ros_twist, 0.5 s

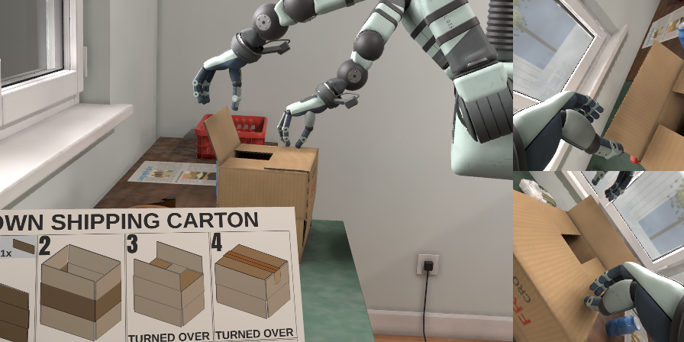R 478 -23 968, 17 5 -98, 95 27 18, 11, tips 13 27 105, 17 51 106, 4 51 105, -10 52 102. L 602 172 1076, 12 -3 -99, -97 22 -12, 54, tips 12 1 105, 18 -67 105, 3 -64 105, -10 -66 102. Base. Camera 172 1653 1274, 22 -95 -22, -97 -23 4

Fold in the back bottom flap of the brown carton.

right_twist: {linear: {x: 0.000, y: 0.000, z: 0.000}, angular: {x: 0.00, y: 0.00, z: 0.00}}
right_gripper: {position: 0.016}
right_thumb: {thumb_x: 0.000, thumb_y: 0.000, thumb_z: 0.000}
right_index: {index_x: 0.000, index_y: 0.000, index_z: 0.000}
right_middle: {middle_x: 0.000, middle_y: 0.000, middle_z: 0.000}
right_ring: {ring_x: 0.000, ring_y: 0.000, ring_z: 0.000}
left_twist: {linear: {x: 0.044, y: 0.015, z: -0.018}, angular: {x: -0.02, y: -0.02, z: 0.39}}
left_gripper: {position: 0.029}
left_thumb: {thumb_x: 0.000, thumb_y: -0.027, thumb_z: 0.000}
left_index: {index_x: 0.000, index_y: 0.009, index_z: -0.002}
left_middle: {middle_x: 0.000, middle_y: 0.004, middle_z: -0.002}
left_ring: {ring_x: 0.000, ring_y: 0.002, ring_z: 0.000}
cmd_vel: {linear: {x: 0.000, y: 0.000}, angular: {z: 0.000}}
